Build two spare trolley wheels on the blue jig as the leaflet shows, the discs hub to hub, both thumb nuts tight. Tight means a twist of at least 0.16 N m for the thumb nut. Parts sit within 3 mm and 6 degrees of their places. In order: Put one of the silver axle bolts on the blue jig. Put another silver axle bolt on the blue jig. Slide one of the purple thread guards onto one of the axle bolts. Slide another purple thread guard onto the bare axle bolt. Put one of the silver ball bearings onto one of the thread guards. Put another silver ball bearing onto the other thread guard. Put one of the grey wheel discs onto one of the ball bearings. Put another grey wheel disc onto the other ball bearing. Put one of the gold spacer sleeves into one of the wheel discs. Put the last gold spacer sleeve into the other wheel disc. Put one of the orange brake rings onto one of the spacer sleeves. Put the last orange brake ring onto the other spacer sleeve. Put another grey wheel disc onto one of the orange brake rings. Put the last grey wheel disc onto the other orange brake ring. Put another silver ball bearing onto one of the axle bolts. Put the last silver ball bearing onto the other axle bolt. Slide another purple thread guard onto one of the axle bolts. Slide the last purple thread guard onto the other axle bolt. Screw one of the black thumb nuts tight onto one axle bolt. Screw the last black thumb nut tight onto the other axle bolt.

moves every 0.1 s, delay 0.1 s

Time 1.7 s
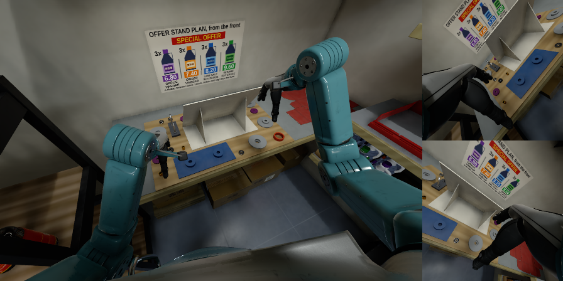C549 R549583360500600500484500599096t515488623i521606624m504606625e583587297 L464604321500600500516500401096t515512623i521394624m504394625e441609256

hold
R499500507 L493501500500499500500
R497500517 L483502499500498500500
R495500528 L471503499500497500500e478502495
R494500536 L462504499500495500500e463499495
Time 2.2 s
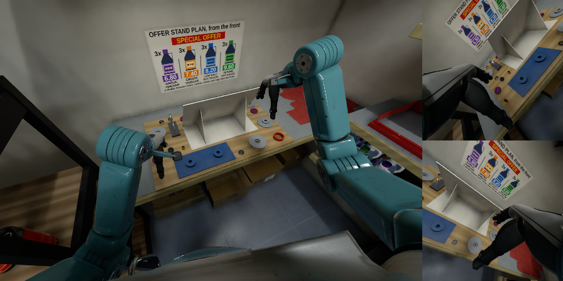C549 R549583364500600500484500599096t515488623i521606624m504606625e582586299 L459605321500600500518500402096t515512623i521394624m504394625e439609255

R494500536 L457505500500494500500e452496493
R494500531 L456506499500494500500e450493490
R496500520 L456507498500495500500e460495486
L457507498500495500500e472498483
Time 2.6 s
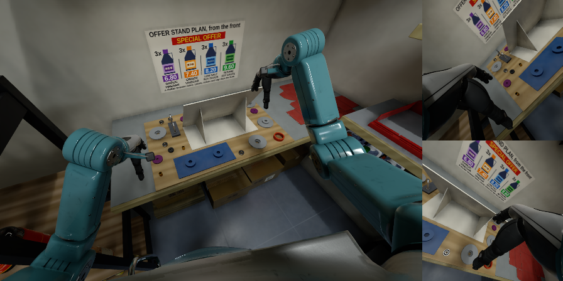C549 R546583378500600499484501599096t515488623i521606624m504606625e578580304 L441607321500600500526500403096t515512623i521394624m504394625e422608252

R500500502 L462507499500495500500
L469507499500495500500
L479506499
hold
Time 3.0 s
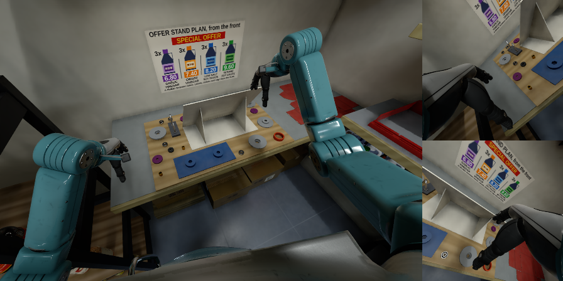C549 R546583379500600500484500599096t515488623i521606624m504606625e577579306 L426610320500600500532500405096t515512623i521394624m504394625e412607245

hold
hold
hold
hold
B502498501
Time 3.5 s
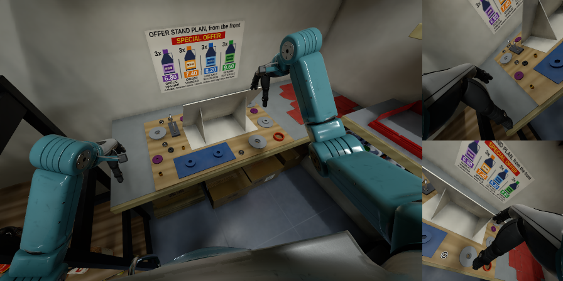C549 R546583379500600500484500599096t515488623i521606624m504606625e577579305 L425611320500600500533500405096t515512623i521394624m504394625e411607244

B507492504
B514484507
B521477510
B528470514
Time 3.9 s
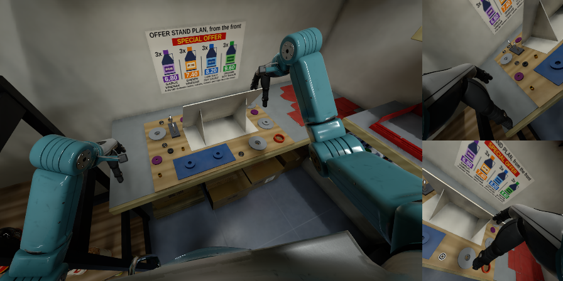C549 R546583380500600500484500599096t515488623i521606624m504606625e577579306 L426611321500600500533500405096t515512623i521394624m504394625e412607245

R501501501 B533464517
B538459519
B541455521
B544453522
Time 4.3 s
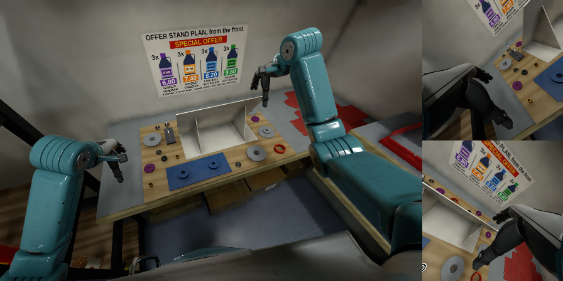C549 R546583379500600500484500599096t515488623i521606624m504606625e577579306 L426611320500600500533500405096t515512623i521394624m504394625e412607245

B545452522
B545452523
B544453522
B542455521
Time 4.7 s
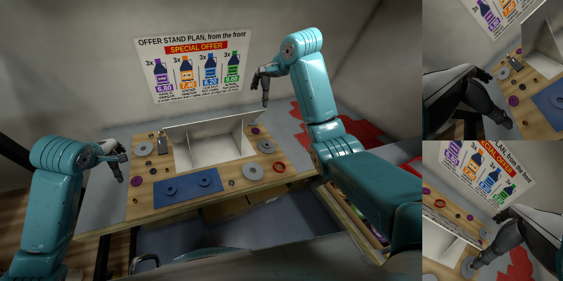C549 R546583379500600500484500599096t515488623i521606624m504606625e577579305 L425611320500600500533500405096t515512623i521394624m504394625e411607244

B538458519
B534463518
B529469515
B523475512
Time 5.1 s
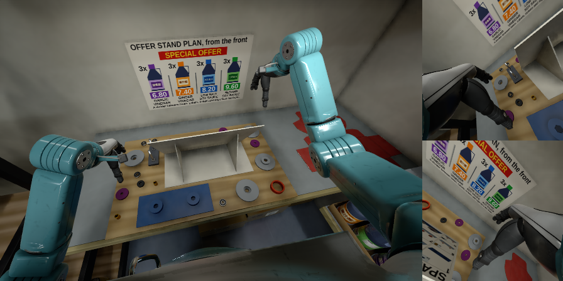C549 R546583379500600500484500599096t515488623i521606624m504606625e576579305 L425611320500600500533500405096t515512623i521394624m504394625e411607244

B516482508
B509490504
hold
hold
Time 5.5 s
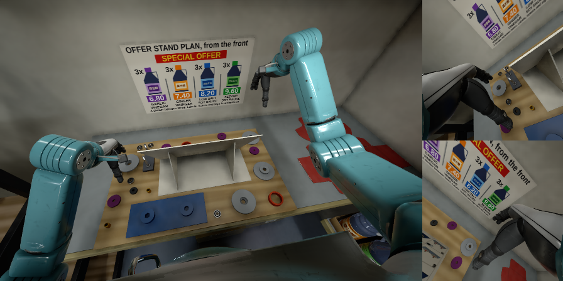C549 R546583379500600500484500599096t515488623i521606624m504606625e576579305 L425611320500600500533500405096t515512623i521394624m504394625e411607244

hold
hold
hold
R500501500 L500501500
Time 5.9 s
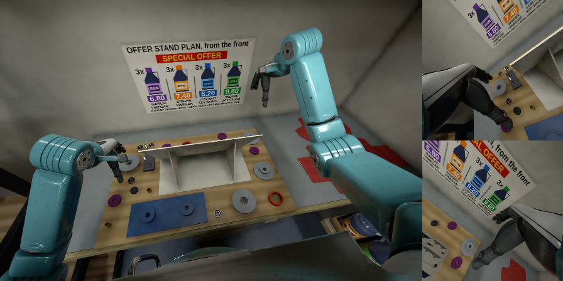C549 R546583379500600500484500599096t515488623i521606624m504606625e577579305 L425611320500600500533500405096t515512623i521394624m504394625e411607244

R499505500e500505500 L500505500e502506500
R500512500e500513501 L500512500e503514501
R501520501e500520501 L500519500e504521501
R500525501e500524501 L500524501e504524499
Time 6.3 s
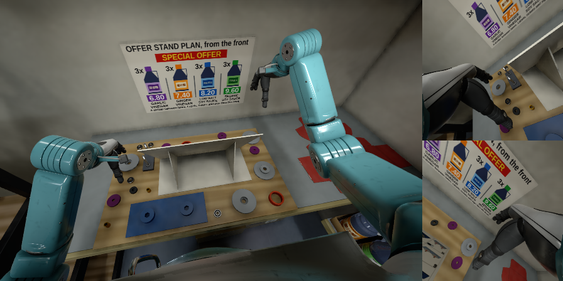C549 R546583379500600500484500599096t515488623i521606624m504606625e577580305 L426611320500600500533500405096t515512623i521394624m504394625e412608244

R500527500e500526500 L500527500e504525497
R500524500e500525501 L500525500e503524499
R500522500e500523502 L500523500e502523501
R500521500e500523502 L500522500e502523502
